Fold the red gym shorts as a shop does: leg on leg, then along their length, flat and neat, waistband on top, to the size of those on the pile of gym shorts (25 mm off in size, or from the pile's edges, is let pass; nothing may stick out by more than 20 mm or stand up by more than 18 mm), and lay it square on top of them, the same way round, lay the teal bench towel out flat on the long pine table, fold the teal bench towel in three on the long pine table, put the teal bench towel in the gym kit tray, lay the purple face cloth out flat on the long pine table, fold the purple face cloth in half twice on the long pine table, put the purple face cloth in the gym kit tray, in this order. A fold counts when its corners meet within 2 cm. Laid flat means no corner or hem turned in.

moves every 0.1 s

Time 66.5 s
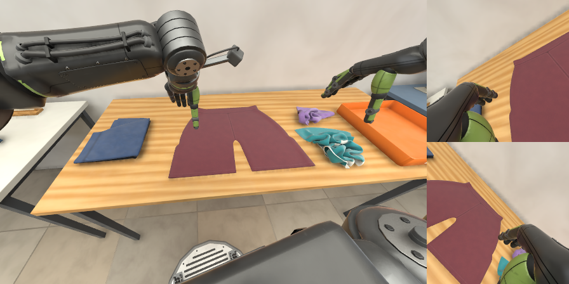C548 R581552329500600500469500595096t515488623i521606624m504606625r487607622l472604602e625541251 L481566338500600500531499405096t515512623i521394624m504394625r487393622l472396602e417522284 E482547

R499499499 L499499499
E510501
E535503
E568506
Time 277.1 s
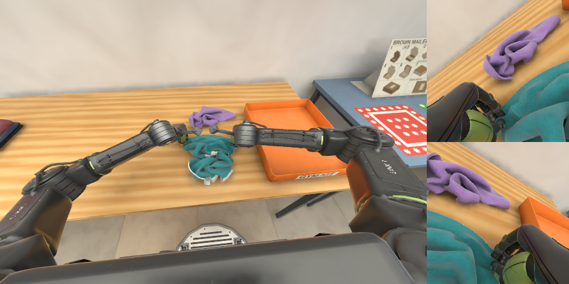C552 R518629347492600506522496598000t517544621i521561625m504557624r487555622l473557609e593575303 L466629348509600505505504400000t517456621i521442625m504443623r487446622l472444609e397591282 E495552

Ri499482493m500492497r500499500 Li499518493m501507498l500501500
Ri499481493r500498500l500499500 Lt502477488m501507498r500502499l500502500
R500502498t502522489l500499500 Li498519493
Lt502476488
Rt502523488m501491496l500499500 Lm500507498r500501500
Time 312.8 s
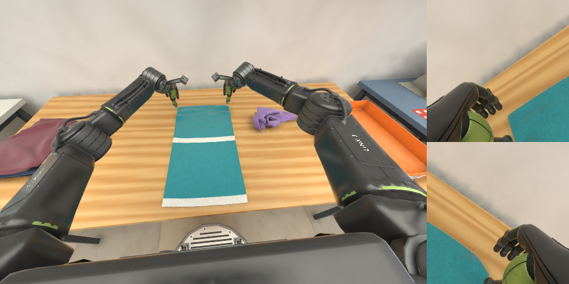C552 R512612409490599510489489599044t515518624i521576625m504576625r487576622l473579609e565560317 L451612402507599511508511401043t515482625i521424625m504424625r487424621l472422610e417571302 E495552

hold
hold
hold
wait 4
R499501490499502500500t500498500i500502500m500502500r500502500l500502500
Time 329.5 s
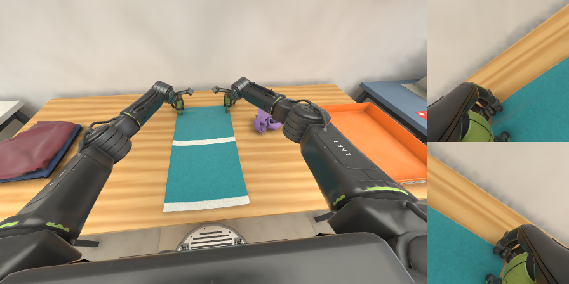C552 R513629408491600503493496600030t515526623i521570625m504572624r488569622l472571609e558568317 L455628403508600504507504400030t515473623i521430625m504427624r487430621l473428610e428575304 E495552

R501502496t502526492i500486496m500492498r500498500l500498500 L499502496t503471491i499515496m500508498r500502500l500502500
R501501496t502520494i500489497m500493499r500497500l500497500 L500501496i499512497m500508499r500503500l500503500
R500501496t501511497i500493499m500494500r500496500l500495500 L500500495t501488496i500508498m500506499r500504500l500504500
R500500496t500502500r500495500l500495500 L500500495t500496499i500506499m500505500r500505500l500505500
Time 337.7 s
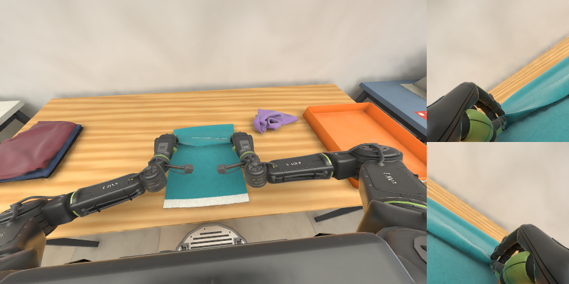C552 R517626345487581558494441581000t516545621i520558626m503557626r488550622l472553609e600582295 L457626343505581559506559419000t519453621i520439626m504445624r487449621l472447610e386598262 E495552

R501501500 L500501504
R500501500 L500501503
hold
hold
Li500523491
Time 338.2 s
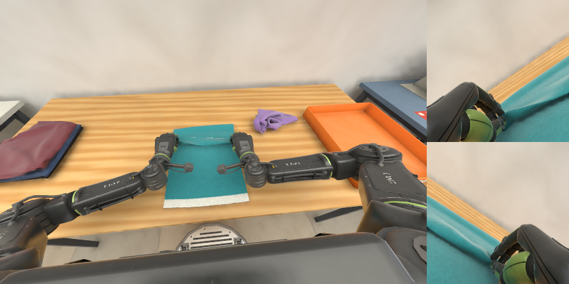C552 R517627345487581558494441581000t516545621i520558626m503557626r488550622l472553609e600582294 L457627345505581559506559419000t519453621i520439626m504445624r487449621l472447610e386598263 E495552

hold
hold
Lt498477487
hold
Rt503522490i500482493m502491496r500501500 L500498499t498480489i493520492m500504498
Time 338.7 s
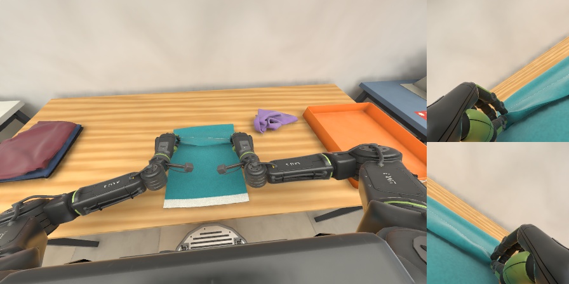C552 R517627345487581558494441581000t516545621i520558626m503557626r488550622l472553609e600582294 L457627345505581559506559419000t521453621i527440626m505448623r487449621l472447610e386598263 E495552

R500497499t501510496i500488496m501495497r500503500l500503500 L500497499t496491496i494514495m499500500r500498500l500497500
R500496499t499494502i500498499m501501499r500507500l500507500 L500496499t495508502i496505498m499494502r500493500l499493500
R500496499t498488503i499501500m500503500r500507499 L500496499t496513503i498502499m500492502r500492500l501494500
R501497499t498484503i499504499m501506500r500508500l500505499 L500496499t495518504i498499499m500488503r500491500l500493500
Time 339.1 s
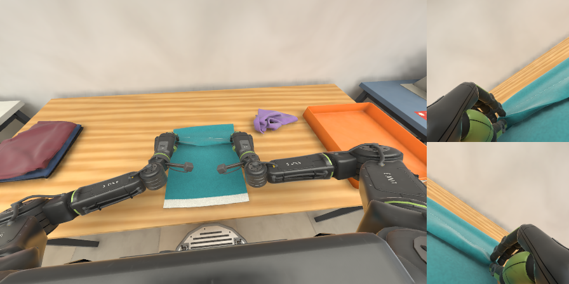C552 R517626345487581558494441581005t516538624i521558626m504558625r488557621l472559609e600582294 L457625344505581559506559419004t517460623i522441626m504443624r487442621l472441610e386598263 E495552

R501497499t499486502m500506501r500507500l500507500 L500497499t496517503i498498499m500490502l501494500
R500496498t500492500i500506500m500506500r500507500l500507500 L500497499t498510501i500495500m500493501r500494500l500493500e498496503
R499496498t500497500r500505500l500507500 L500496499t500503500m500497500
R500497498t500497500i500505500m500504500r500506500l500506500 L500496499t501502499i501495500m500497499r500495500l500494500
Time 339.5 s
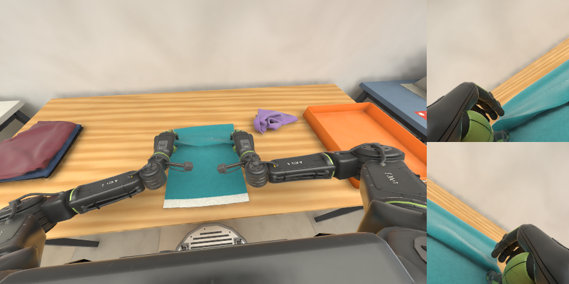C552 R517624345487581558494441581022t515528625i521564626m504565625r488565621l472566609e601582294 L457624344505581559506559419023t514473625i521436625m504434626r487435621l472433610e386596264 E495552

R500497499t500498500 L500497498
R500497499t500496500i500505500m500505500r500505500l500505500 L500497498t501504500i500495500m500496500r500495500l500495500
R500497498 L500497498t500503500
R500497497t500496500i500504500m500504500r500503500l500504500 L500497497t500504500i500496500m500497500r500496500l500496500
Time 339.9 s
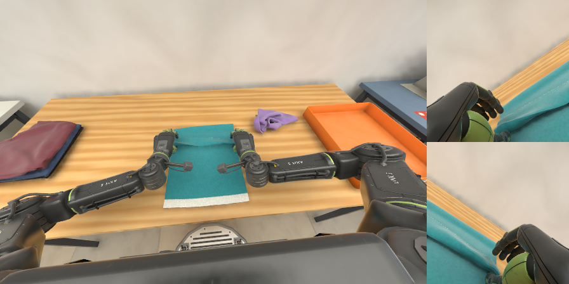C552 R517624345487581558494441581030t515524625i521570625m504570625r488570621l472572609e601581294 L457623344505581559506559419030t515476624i521431625m504430625r487430621l472428610e386596264 E495552

R500497495499500500500i500502500r500502500 L500497495499500500500t500502500m500498500
R500497493t500497500i500503500m500502500r500503500l500503500e500496502 L501498492t500503500i500497500m500497500r500497500l500497500
R501497490499500499500m500502500 L501497488499500500500
R501497488498500499500t500497500i500503500m500503500r500503500l500503500 L501498486498500500500t500503500i500497500m500497500r500497500l500497500
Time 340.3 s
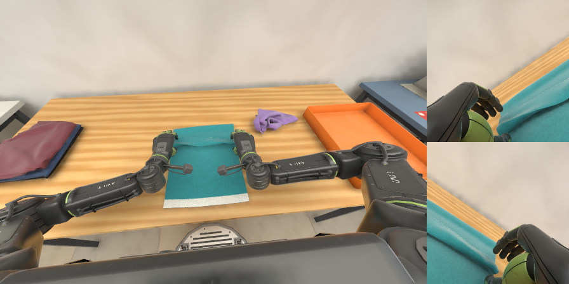C552 R518623341488582556494443582036t515522625i521573625m504572625r488573621l472575609e601581295 L457623340505582557506557418036t515479624i521428625m504427625r487427621l472425610e385596263 E495552

R501498487498500500500 L501498486
R500498488498500500500i500501500 L501497486498500500500
R501498488498500500500 L501497486498500500500
R501497488498500500500 L501497487498500500500
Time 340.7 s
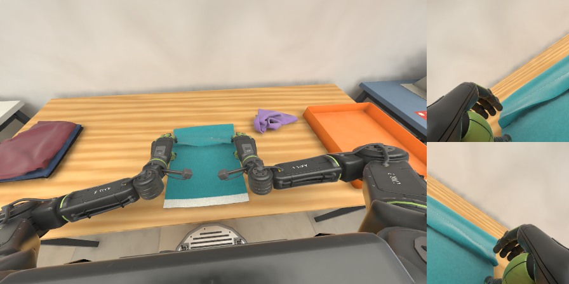C552 R518622336487583554494445584040t515520625i521574625m504574625r488575622l472577609e602581294 L458622334505583555506555417040t515480624i521426625m504426625r487425621l472423610e384596261 E495552

R501496488498500500500 L501497487498500500500
R501496488498500500500 L501496486498500500500
R502497487498500500500 L500497486497500500500
R502497486498500500500 L500497486
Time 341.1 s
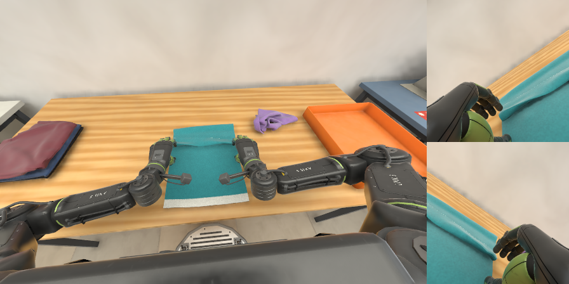C552 R519621331487585551494448585040t515520625i521574625m504574625r488575622l472577609e603581293 L458621329505585552506552415040t515480624i521426625m504426625r487425621l472423610e383596260 E495552

R501496486497500499500 L500496485498500500500e497497499
R501497489 L501497488498500500500
Re500497502
L500499499
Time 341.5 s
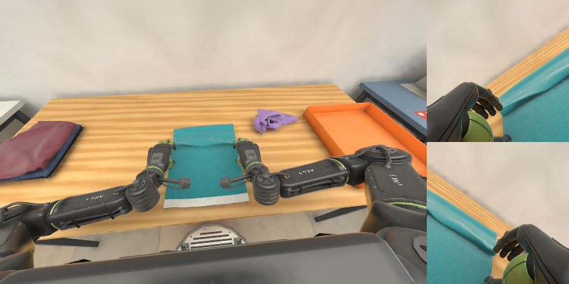C552 R519621328488586549493450586040t515520625i521574625m504574625r488575622l472577609e603582293 L458621325505586550506550414040t515480624i521426625m504426625r487425621l472423610e382596259 E495552

hold
L500499499
hold
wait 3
R498495503496499500500t500497500i500503500m500503500r500503500l500503500 L502495504496501500500t500503500i500497500m500497500r500497500l500497500
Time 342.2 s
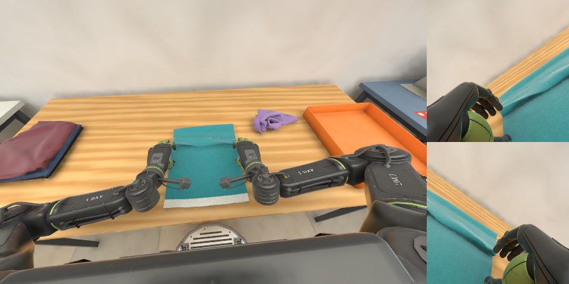C552 R519621328488587548493451587040t515520625i521574625m504574625r488575622l472577609e603581293 L458621325505587550506549413040t515480624i521426625m504426625r487425621l472423610e382595259 E495552

R496492506491499499500t500495500i500505500m500505500r500505500l500505500 L504492508491501500500t500506500i500495500m500494500r500495500l500495500
R496490509489499499500t500494500i500506500m500506500r500506500l500506500 L504491512488501500500t500506500i500494500m500494500r500494500l500494500
R495491510487498499500 L505491513487502500500t500505500m500496500
R495491511486498498500t500493500i500506500m500506500r500506500l500506500 L505491514486502500500t500506500i500494500m500494500r500494500l501496500
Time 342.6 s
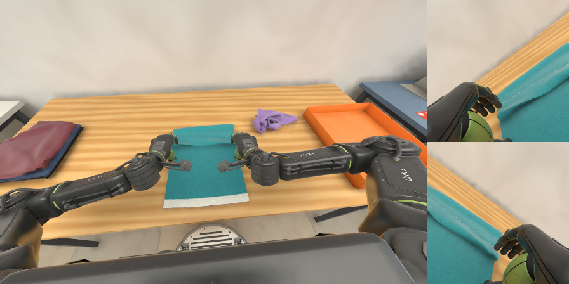C552 R517618332489594532490467594052t515514625i521580625m504581626r487581622l472583609e602576296 L460617330506594533504533406052t515487624i521420625m504420625r487419621l472417610e384592267 E495552

R494492511485498498500t500495500m500504500 L505492514485502500500l501496500
R494493512484498498500t501491500i500509500m500508500r500509500l501507499 L504494515484502500500t500508500i500491500m500492500r500491500l500492499
R495494512483498498500t501495500i500504500m500504500r500504500l501503500e494481511 L504495515483503500500t500505500i500496500m500496500r500496500l500496499
R496495512482497498500t500490500i500510500m500510500r500510500l501506498 L503496515482503499500t500510500i500490500m500491500r500490500l500493498e509485522
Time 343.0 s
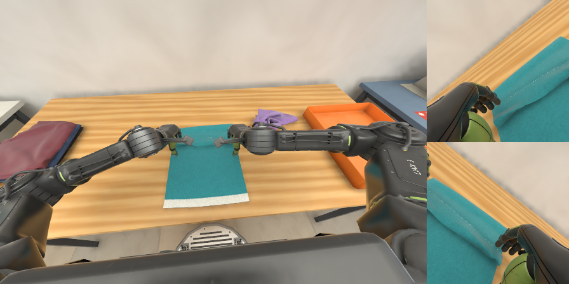C552 R515616336492599508486491599067t515506625i521588626m504588626r487588622l473591609e600568300 L462616336506599509500509400067t515494625i521412625m504412625r487411621l472410609e388587276 E495552

R496496513482497498500t500494500i500505500m500506500r500505500l500504499 L502496515482502499500t500505500i500495500m500495500r500495500
R497498513484498498500t500490500i500510500m500510500r500510500l500508497 L501498515484502500500t500510500i500491500m500490500r500490500l500492497
R498499512487498498500i500506500r500506500l499507497 L501500515487502500500
R499504512492499499500l499506497 L500504515492501500500l500496498
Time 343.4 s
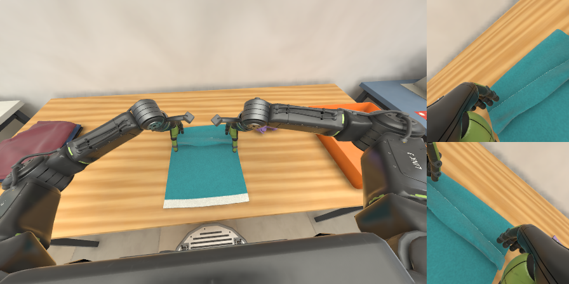C552 R514615341496599486483513598088t515495625i521598626m504598626r487598622l473596607e596563304 L462615342506599487497487401088t514505625i521402625m504402625r487401622l472402606e393583284 E495552

R499509512 L499509513
R500512508 L499512509
R500511504 L499512505
R500510501 L499509502
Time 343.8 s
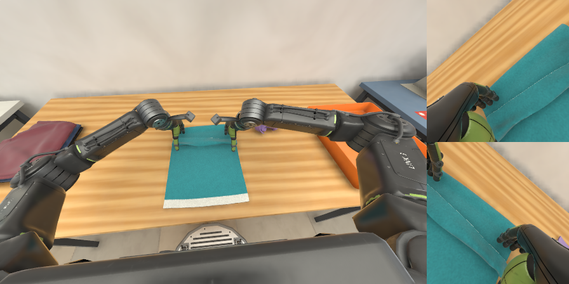C552 R513621344496599485483514597089t515495625i521599626m504598626r487599622l473596607e595565305 L462621346506599486497486401089t514505625i521402625m504401625r487401622l473403606e395584285 E495552

R500509500 L499508500
R500507499 L500507499
R500506499 L500506499
R500505499 L500504499
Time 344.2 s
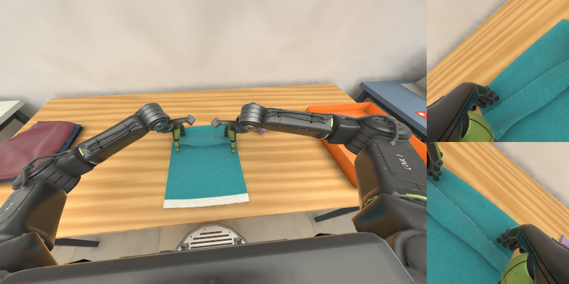C552 R514624344496599485483514597089t515495625i521599626m504598626r487599622l473596607e594567304 L462624346506599486497486401089t514505625i521402625m504401625r487401622l473403606e395585284 E495552

R500504499 L500503499
R500502499
L500500499
hold
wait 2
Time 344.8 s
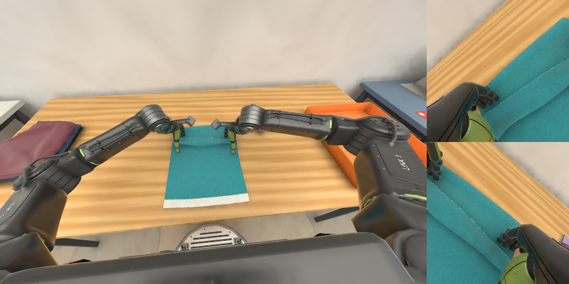C552 R513625344496599485483514598089t515495625i521599626m504599626r487599622l473596607e594568304 L462625346506599486497486401089t514505625i521402625m504401625r487401622l473403606e395586284 E495552

R500498497 L500497498
R500498496 L500496496
R500498495 L500496494
R500498494m501500500 L500498493
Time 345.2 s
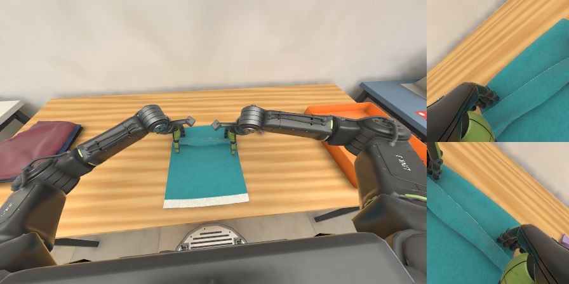C552 R514625343496599485483514597089t515495625i521599626m504599626r487599622l473596606e595568304 L462624344506599486497486401089t514505625i521402625m504401625r487401622l473403606e395586284 E495552

R501499493m501500499 L500499493
R501499493e503497499 L501499493
R501499492 L501499492
R500499492 L501499491
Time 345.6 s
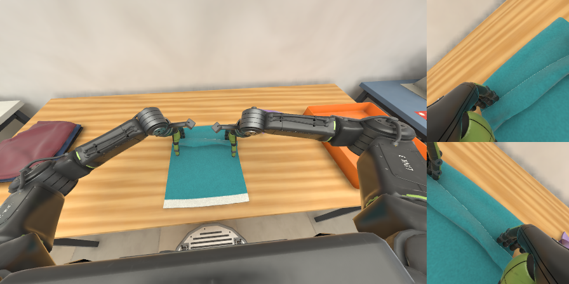C552 R514625340496599485483514598089t515495625i521599626m505599625r487599622l473596606e596567303 L462624341506599486497486401089t514505625i521402625m504401625r487401622l473403606e394586283 E495552

R500500491m499500501 L501499491
R501499491 L501499490
R501499490 L500499489
R500499489m500499500 L501499488
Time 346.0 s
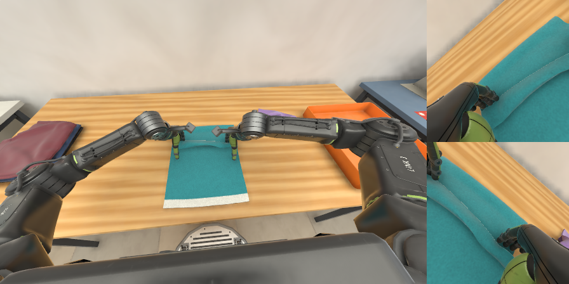C552 R514625336496599485483514598090t515495625i521599626m504599626r487599622l473596606e597568303 L463624337506599486497486401089t514505625i521402625m504401625r487401622l473403606e393587281 E495552

R500499489 L501499488
R501499488 L501499488
R501500488 L501499487e495498497
R501500488 L501499487
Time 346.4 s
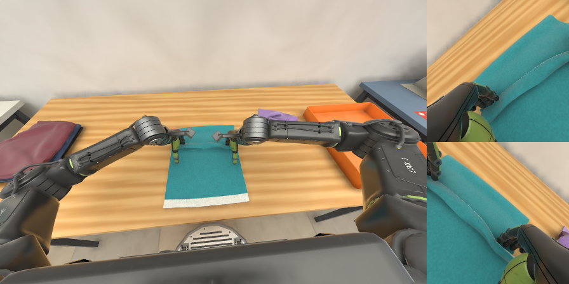C552 R514625332496599485483514598089t515495625i521599626m504599625r487599622l473597606e598568302 L463624332506599486497486401089t514505625i521402625m504401625r487401622l473403606e391587280 E495552

R500499492 L500499491
L500499496
R500499499
hold
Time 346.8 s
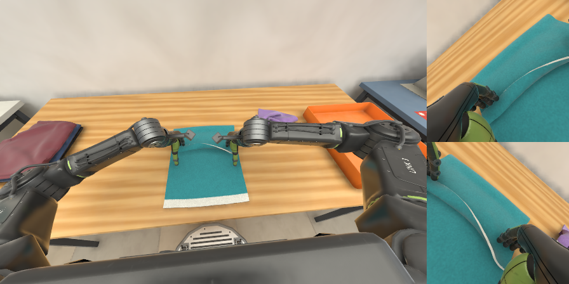C552 R515625331496599485483514598089t515495625i521599626m504599625r487599622l473597606e598569302 L463624331506599486497486401089t514505625i521402625m504401625r487401622l473403606e391587279 E495552

R500499499
hold
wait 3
R499497498 L500501496
R499495497 L501502493
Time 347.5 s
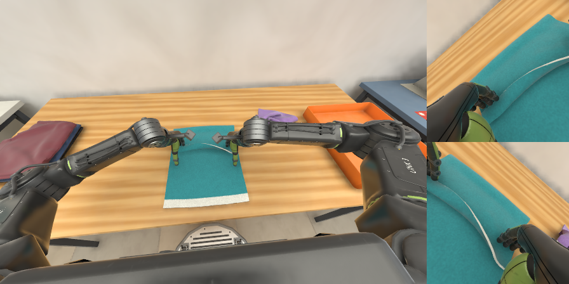C552 R514624330496599485483514597089t515495625i521599626m504599625r487599622l472597606e598568302 L463624330506599486497486401089t514505625i521402625m504401625r487401622l473403606e391587279 E495552

R500496496 L501502492
R501498496 L500500491
R501499495 L500499490
R500499494 L501499491
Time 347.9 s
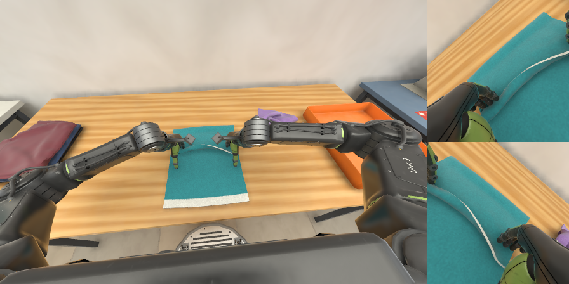C552 R514623329496599485483514598089t515495625i521599626m504599625r487599622l472597606e598568301 L463624327506599486497486401089t514505625i521402625m504401625r487401622l473403606e390587278 E495552

R500499493 L501500491i499500500
R500499493 L500500490
R501499492 L500499489
R501499491 L501499489
